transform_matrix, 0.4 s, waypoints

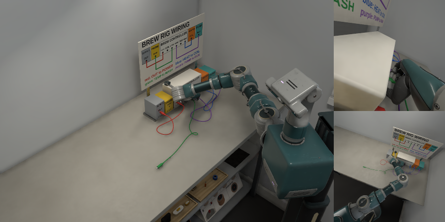R 269 -724 38, -8 -37 -93, -77 -56 29, 2, tips 18 35 105, 18 57 108, 6 45 63, -10 43 56, -22 41 51. Base. Camera 571 789 1161, -9 -78 -62, -99 12 -1
matrix: 0.627 -0.775 -0.081 0.269 -0.741 -0.561 -0.370 -0.724 0.241 0.292 -0.926 0.038; gripper: 0.002; thumb: 0.018 0.035 0.105; index: 0.018 0.057 0.108; middle: 0.006 0.045 0.063; ring: -0.010 0.043 0.056; little: -0.022 0.041 0.051
base: 0.000 0.000 0.000

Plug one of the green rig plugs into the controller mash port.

matrix: 0.625 -0.777 -0.077 0.272 -0.742 -0.560 -0.370 -0.729 0.244 0.289 -0.926 0.039; gripper: 0.001; thumb: 0.019 0.039 0.103; index: 0.019 0.052 0.105; middle: 0.007 0.044 0.063; ring: -0.010 0.043 0.055; little: -0.021 0.041 0.051
